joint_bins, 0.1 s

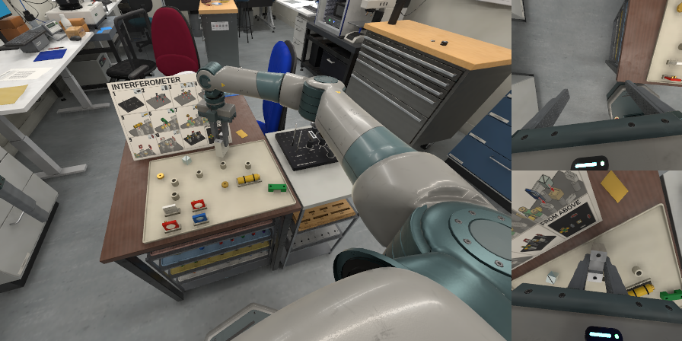R joints 82 31 -83 71 -97 90 -91, 736 -239 815, 0 0 -100, -76 -65 0, 30. L joints 85 55 -71 110 92 -104 54, 562 331 937, 0 0 -100, -1 -100 0, 128. Torso joints 613. Camera 125 -40 1337, 58 -34 -74, -50 -86 0

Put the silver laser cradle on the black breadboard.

132 130 129 131 131 133 128 0 128 128 128 128 128 128 128 255 128
